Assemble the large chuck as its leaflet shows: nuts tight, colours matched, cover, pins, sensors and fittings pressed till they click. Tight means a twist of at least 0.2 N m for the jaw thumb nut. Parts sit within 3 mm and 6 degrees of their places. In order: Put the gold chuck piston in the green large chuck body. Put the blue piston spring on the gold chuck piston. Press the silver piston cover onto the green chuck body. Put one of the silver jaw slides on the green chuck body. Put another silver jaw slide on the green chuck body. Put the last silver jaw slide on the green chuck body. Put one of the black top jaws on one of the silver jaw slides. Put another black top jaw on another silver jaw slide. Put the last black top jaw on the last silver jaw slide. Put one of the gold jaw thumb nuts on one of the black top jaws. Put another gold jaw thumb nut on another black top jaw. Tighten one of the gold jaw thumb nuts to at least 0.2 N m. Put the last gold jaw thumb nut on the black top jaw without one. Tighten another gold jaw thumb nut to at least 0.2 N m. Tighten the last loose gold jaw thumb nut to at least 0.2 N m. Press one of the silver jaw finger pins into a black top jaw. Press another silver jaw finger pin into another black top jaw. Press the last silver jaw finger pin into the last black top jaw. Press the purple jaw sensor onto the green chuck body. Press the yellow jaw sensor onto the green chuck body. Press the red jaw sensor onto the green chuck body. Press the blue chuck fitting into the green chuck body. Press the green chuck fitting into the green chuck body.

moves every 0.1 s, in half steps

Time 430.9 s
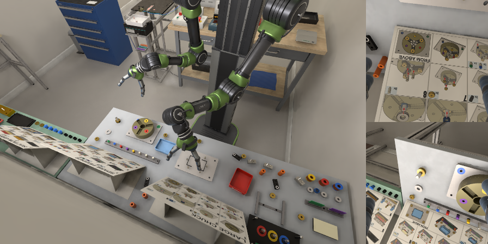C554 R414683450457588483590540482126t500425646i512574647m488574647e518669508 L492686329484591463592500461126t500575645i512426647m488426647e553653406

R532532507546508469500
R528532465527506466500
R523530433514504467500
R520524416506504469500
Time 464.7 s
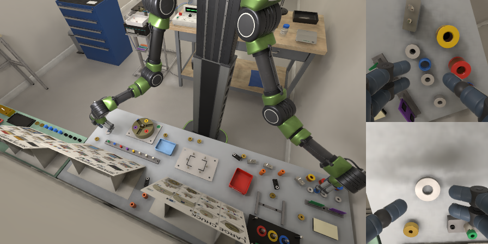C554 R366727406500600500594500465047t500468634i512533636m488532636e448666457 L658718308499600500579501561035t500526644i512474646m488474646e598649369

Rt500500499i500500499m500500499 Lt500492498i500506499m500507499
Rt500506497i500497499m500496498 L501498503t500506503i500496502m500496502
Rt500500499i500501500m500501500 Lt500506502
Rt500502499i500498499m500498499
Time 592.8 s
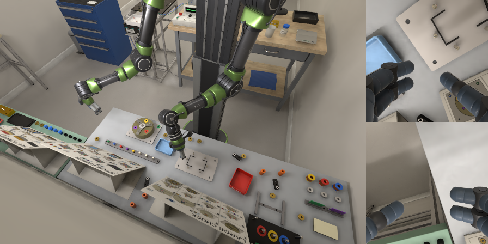C554 R347712432500600500581500441050t500466631i512533632m488533632e438641460 L486707351499600501551501414032t500525646i512476646m488476647e551646411

L584504473498454499500
L585506476499454497500
L583504480499456497500
L583504484500456500500
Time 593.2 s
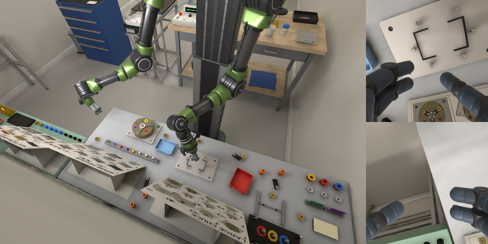C554 R347712432500600500581500441050t500466631i512533632m488533632e438641460 L500708346500600500572500430032t500525646i512476646m488476647e555647412

L584506487500454500500
L583508489500454500500
L580508490500454500500
L579510491500454500500
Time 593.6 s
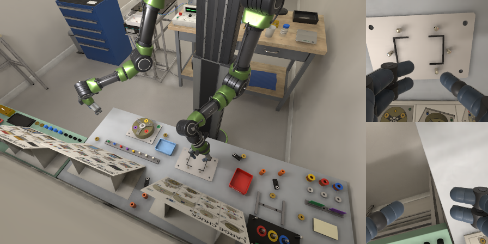C554 R347712432500600500581500441050t500466631i512533632m488533632e438641460 L513709344499600500587501451032t500525646i512476646m488476647e559648414

R502498501 L578510495498454499500
L577508497496454500500
L574508502495456502500
L570508502492458503500
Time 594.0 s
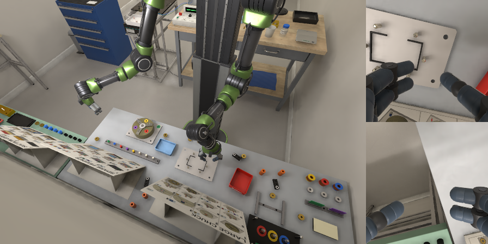C554 R347712432500600500581500441050t500466631i512533632m488533632e438640460 L526711343499600498597501476032t500525646i512476646m488476647e563648416

L566510505491460505500
L564510506488460506500
L562510510488460506500
L561512511488460506500
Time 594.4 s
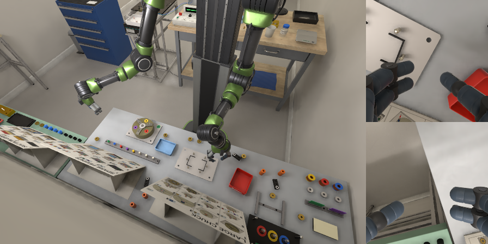C554 R347712432500600500581500441050t500466631i512533632m488533632e438640460 L536712344497600492600503499032t500525646i512476646m488476647e566648421

L560512513491460505500
L561512516491460505500
L560512518493458505500
L562512519493456505500
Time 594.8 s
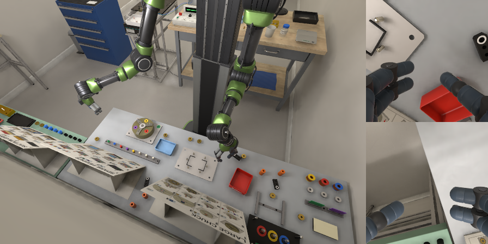C554 R347712432500600500581500441050t500466631i512533632m488533632e438640460 L546714346496599486597507522032t500525646i512476646m488476647e569648427

L563512521494454504500
L562514523496454505500
L558514523501456503500
L553514523508458502500
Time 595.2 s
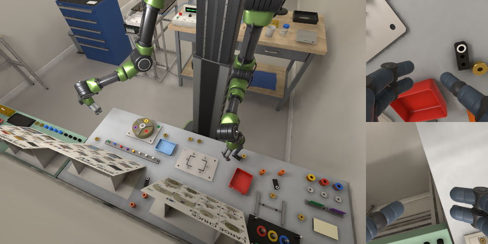C554 R347712432500600500581500441050t500466631i512533632m488533632e438640460 L556717349497598483588510546032t500525646i512476646m488476647e569647432

L548512521513462502500
L543512521511464501500
L542512522506466501500
L540512523501468503500
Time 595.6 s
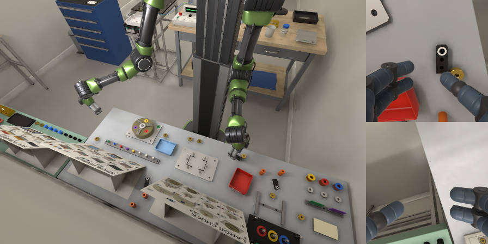C554 R347712432500600500581500441050t500466631i512533632m488533632e438640460 L563719353500599488576508564032t500525646i512476646m488476647e568647431

L531508519497474501500
L519504511495484502500
hold
hold
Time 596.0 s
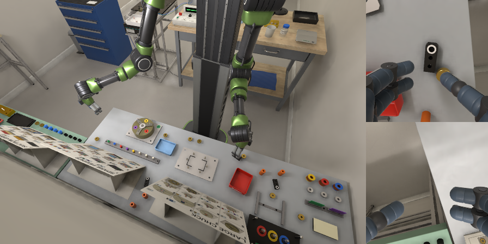C554 R347712433500600500581500441050t500466631i512533632m488533632e438640460 L567720355500599486568510572032t500525646i512476646m488476647e567647434

hold
hold
hold
hold
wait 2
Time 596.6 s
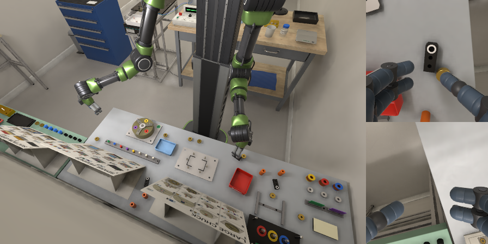C554 R347712432500600500581500441050t500466631i512533632m488533632e438640460 L567720355500599486568510573032t500525646i512476646m488476647e567647434

L501500503
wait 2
L501502503t500499500i500501500m500501500
L502508501503500499500
L502512501504500500500
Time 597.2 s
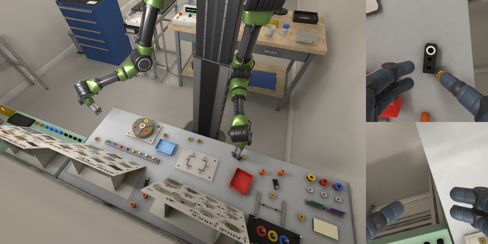C554 R347712432500600500581500441050t500466631i512533632m488533632e438640460 L567721355500599487568510573030t500524646i512477646m488477647e568647434

L503514499507500499500
L502514501508500502500
L501514498508500502500
L501514498506500501500
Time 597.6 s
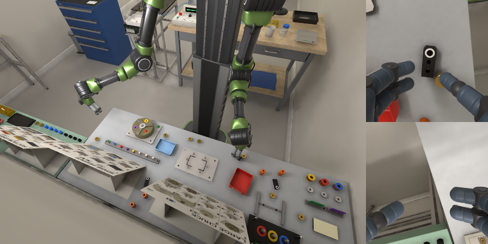C554 R347712432500600500581500441050t500466631i512533632m488533632e438640460 L567723355500600491568507573030t500524646i512477646m488477646e567647431

L502514501507500499500
L502514501507500499500
L502514501506500501500
L501514498506500501500
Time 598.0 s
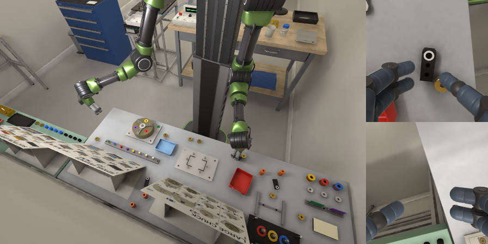C554 R347712432500600500581500441050t500466631i512533632m488533632e438640460 L567726355500600495568504573030t500524646i512477646m488477646e567648428

L502514501506500501500
L500514500506500501500
L502514501506500501500
L500514500
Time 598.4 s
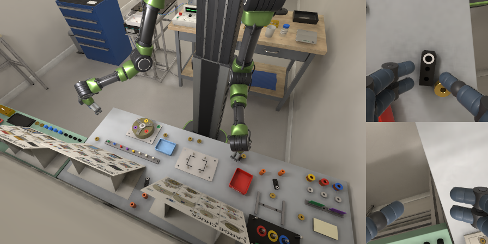C554 R347712432500600500581500441050t500466631i512533632m488533632e438640460 L567728355500600499568501573030t500524646i512477646m488477646e566648425

L502514501
L502514501
L502514501
L501514503
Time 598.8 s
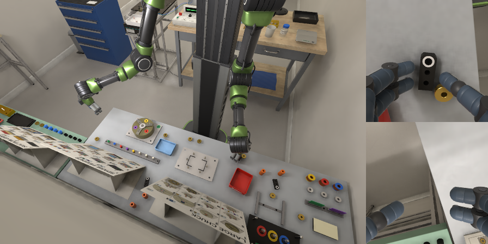C554 R347712432500600500581500441050t500466631i512533632m488533632e438640460 L567731355500600499568501573030t500524646i512477646m488477646e566648424

L502512501
L502510501
hold
L502504501
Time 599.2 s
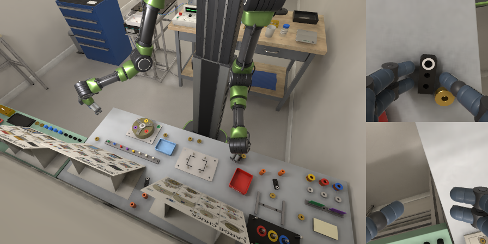C554 R347712432500600500581500441050t500466631i512533632m488533632e438640460 L567732355500600499568501573030t500524646i512477646m488477646e566648423

L502504501
L502504501
L502504501
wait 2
L502500501
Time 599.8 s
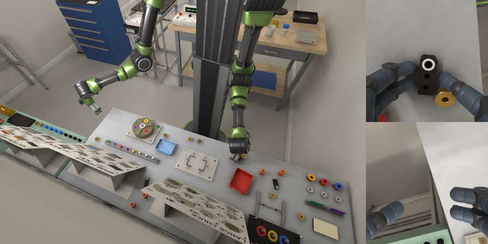C554 R347712432500600500581500441050t500466631i512533632m488533632e438640460 L567733355500600499568501573030t500524645i512477646m488477646e566648423

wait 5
Lt500499500
Lt500495498i500503499m500503499
Lt500491497i500506498m500507498
Lt500488496i500508498m500509497
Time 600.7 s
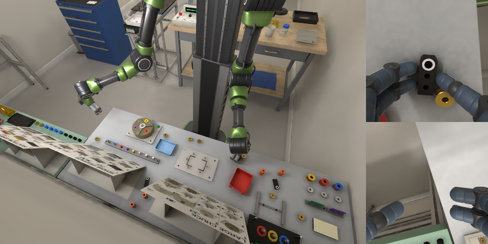C554 R347712432500600500581500441050t500466631i512533632m488533632e438640460 L567733355500600499568501573020t500518643i512481645m488481645e566648423

Li500507498m500507498
Lt500505502i500497501m500497501
Lt500502502i500499501m500500501
Lt500498500i500502500m500503500
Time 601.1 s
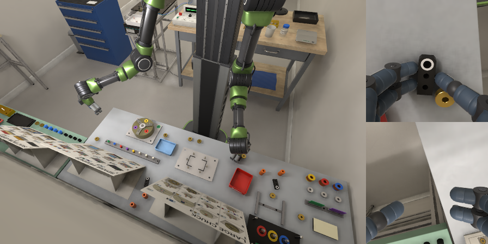C554 R347712432500600500581500441050t500466631i512533632m488533632e438640460 L567733355500600499568501573020t500518645i512480645m488481646e566648423

Lt500492498i500506499m500507499
Lt500491497i500507498m500507498
Lt500491497i500507498m500507498
Lm500508498
Li500507498
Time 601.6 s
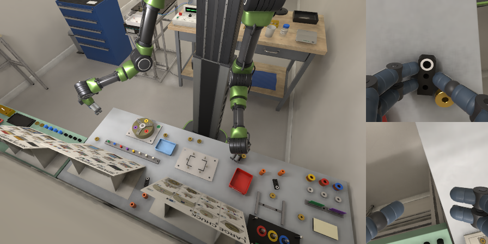C554 R347712432500600500581500441050t500466631i512533632m488533632e438640460 L567733355500600499568501573015t500516644i512483645m488483646e566648423

hold
hold
L502496501
L502492501
L502490501
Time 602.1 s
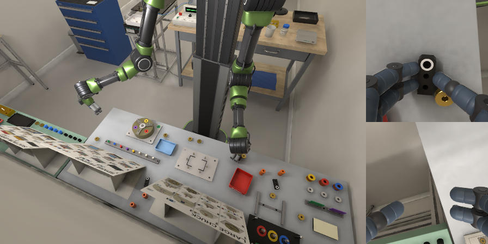C554 R347712432500600500581500441050t500466631i512533632m488533632e438640460 L567732355500600499568501573015t500516644i512483645m488483646e566648423

L502488501
L502486501
L502482501
L501482503
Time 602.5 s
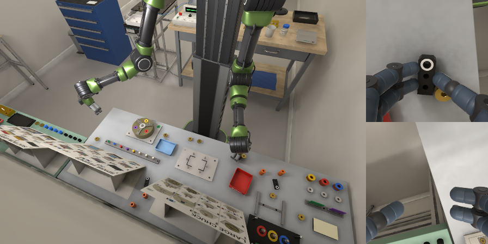C554 R347712432500600500581500441050t500466631i512533632m488533632e438640460 L567730355500600499568501573015t500516644i512483645m488483646e566648424

L502482501
L502488501
hold
hold
hold
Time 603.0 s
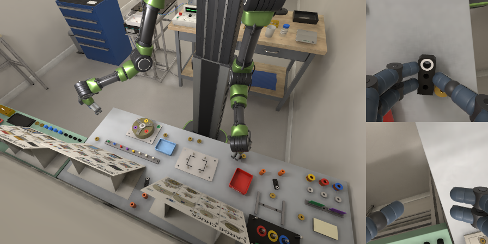C554 R347712432500600500581500441050t500466631i512533632m488533632e438640460 L567728355500600499568501573015t500516644i512483645m488483646e566648425

L501484503494500499500
L501472503487500500500
L500462504480500499500
L499460502480502499500
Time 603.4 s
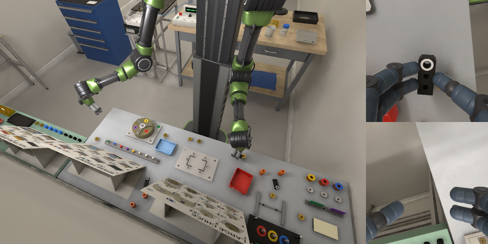C554 R347712432500600500581500441050t500466631i512533632m488533632e438640460 L567724355500600492568506573015t500516644i512483645m488483646e567648429

L491466496487512498500
L479476488495526497500
L467484480501536498500
L462486477503538499500
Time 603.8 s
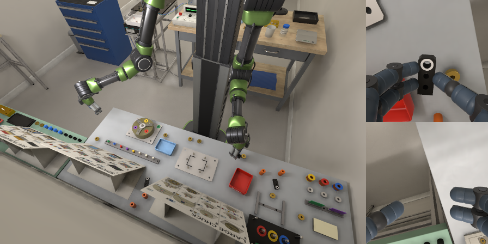C554 R347712433500600500581500441050t500466631i512533632m488533632e438640460 L563720353500599488578507562015t500516644i512483645m488483646e568647431

L462486477498540499500
L462486482492540498500
L459486483492542498500
L457486484496542498500
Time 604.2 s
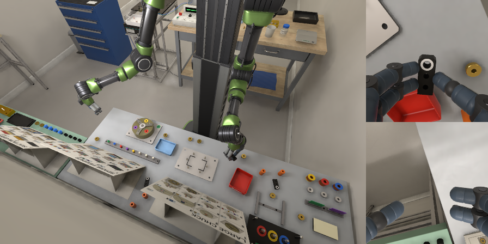C554 R347712432500600500581500442050t500466631i512533632m488533632e438640460 L556718349498599486590508543015t500516644i512483645m488483646e569647431

L455486483502542496500
L455488483506542496500
L455488483509540495500
L455488483509540495500m500509497
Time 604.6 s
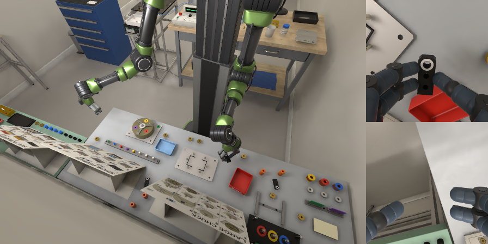C554 R347712432500600500581500441050t500466631i512533632m488533632e438640460 L548715346498599490598504520015t500516644i512483645m488483646e569648427

L453488487511538496500
L452488488511538496500
L450486489509540495500
L445486489508542497500
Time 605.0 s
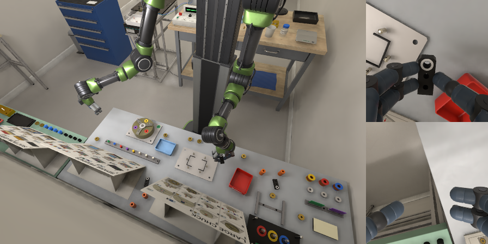C554 R347712432500600500581500441050t500466631i512533632m488533632e438640460 L540714344499600496600501498015t500516644i512483645m488484646e566648422

L443488490505544498500
L442488492505544498500
L441488494504544500500
L439486498503544499500
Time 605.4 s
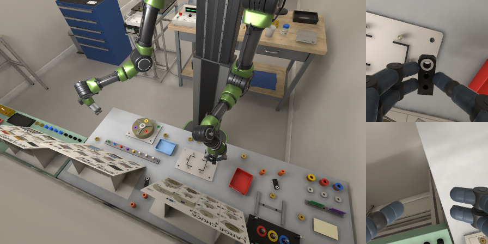C554 R347712432500600500581500441050t500466631i512533632m488533632e438640460 L530712343500600499596500473015t500516644i512483645m488484646e564648418

L438488499502544501500
L437488501500544500500
L438490504499544502500
L436490505499544502500
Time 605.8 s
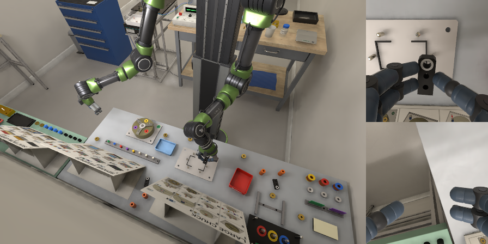C554 R347712432500600500581500441050t500466631i512533632m488533632e438640460 L519710343500600500586500449015t500516644i512483645m488484646e562648416

L435490507499544502500
L434490508500542500500
L435490511500542500500
L433492515500542500500
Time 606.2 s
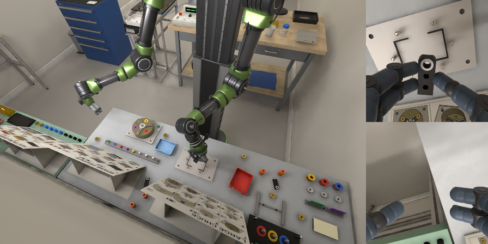C554 R347712432500600500581500441050t500466631i512533632m488533632e438640460 L508709344500600500571500430015t500516644i512483645m488484646e560648415

L432492516499542502500
L431492518499542502500
L433494519501542503500
L432494521502542501500
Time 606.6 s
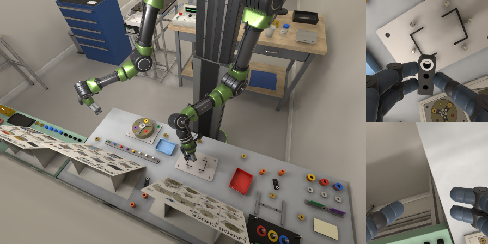C554 R347712432500600500581500441050t500466631i512533632m488533632e438640460 L496708347500600500552500415015t500516644i512483645m488484646e557647414

L432494523500542500500t500493498m500509496
L428494525500542500500
L426496529499542502500
L425498533501544503500
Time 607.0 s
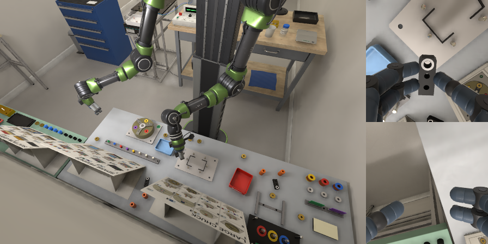C554 R347712432500600500581500441050t500466631i512533632m488533632e438640460 L484707351500600500530500405015t500516645i512483645m488485645e553647413

L422498538501546503500
L420498542500546500500
L420498546500546500500
L421498549499544502500
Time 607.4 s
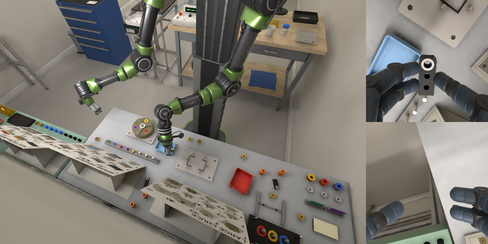C554 R347712432500600500581500441050t500466631i512533632m488533632e438641460 L470707358501600500504500400015t500516645i512483645m488485645e548646412

L424500552501544503500
L425500555501544503500
L425500560500544500500
L426500562500544500500
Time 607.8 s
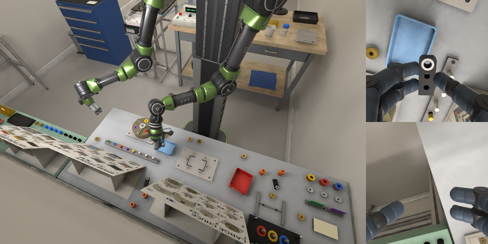C554 R347712432500600500581500441050t500466631i512533632m488533632e438641460 L457707367501600500478500402015t500516645i512483645m488485645e543645412

L424500566500542500500
L426502571501542503500
L424502577501542503500t500491497m500507498
L425504584501544503500
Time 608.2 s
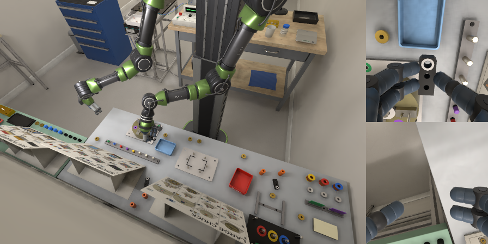C554 R347712432500600500581500441050t500466631i512533632m488533632e438641460 L444708379500600500455500410015t500516645i512483645m488484645e537643413

L426502591502544501500
L428504594500544500500
L430504600500544500500
L431506602499542502500
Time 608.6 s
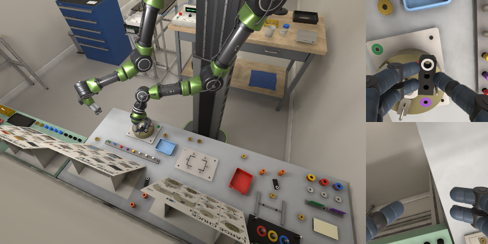C554 R347712432500600500581500441050t500466631i512533632m488533632e438641460 L432709394501600499434500425015t500516645i512483645m488484646e529641416

L436506607501540503500
L439506608502538501500
L454504591502530501500
L468502567502520501500
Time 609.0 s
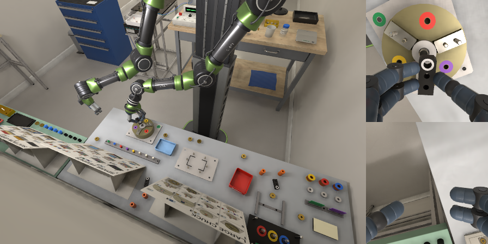C554 R347712433500600500581500441050t500466631i512533632m488533632e438641460 L422710411501600499420500440015t500516645i512483645m488484646e521637420

L485500537
hold
hold
L504498502
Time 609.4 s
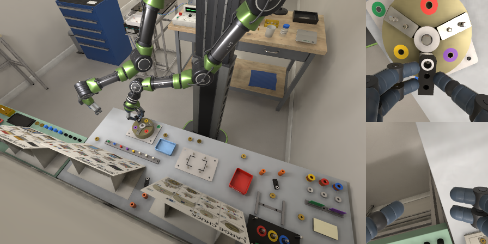C554 R347712432500600500581500442050t500466631i512533632m488533632e438641460 L420710414500600500419500442015t500516645i512483645m488484646e519636422

hold
hold
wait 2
L503500499
L504502500
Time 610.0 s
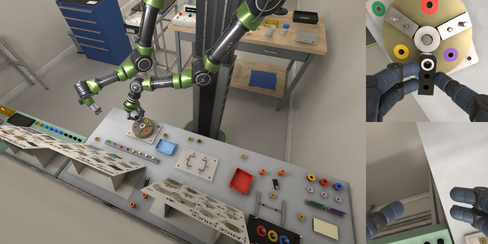C554 R347712433500600500581500441050t500466631i512533632m488533632e438641460 L420711414500600500419500442015t500516645i512483645m488484646e519636422

L504502500
L504502500
L504502502
L504504502
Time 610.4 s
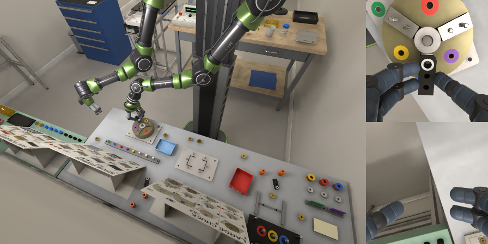C554 R347712432500600500581500441050t500466631i512533632m488533632e438641460 L420711414500600500419500442015t500516645i512483645m488484646e519636422

L504504502
L504504502
L504504502
L502504501
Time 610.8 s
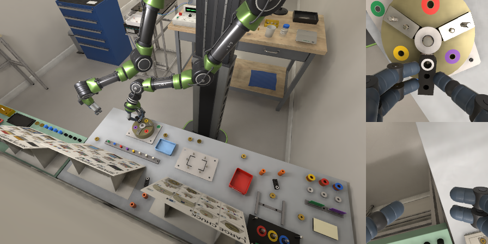C554 R347712432500600500581500441050t500466631i512533632m488533632e438641460 L420712414500600500419500442015t500516645i512483645m488484646e519636422

L502504501
L502504501
L502504501
L502504501
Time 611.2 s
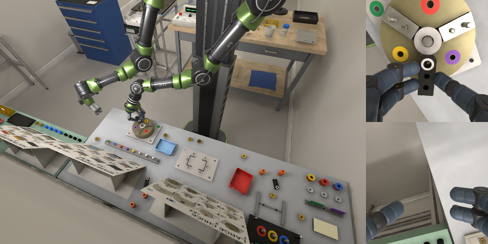C554 R347712432500600500581500442050t500466631i512533632m488533632e438641460 L420713414500600500419500442015t500516644i512483645m488484646e519635422

L502498501
hold
hold
hold
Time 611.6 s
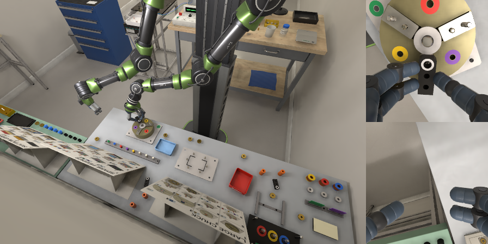C554 R347712432500600500581500441050t500466631i512533632m488533632e438641460 L420713414500600500419500442015t500516645i512483645m488484646e518635422

hold
hold
hold
L504498500
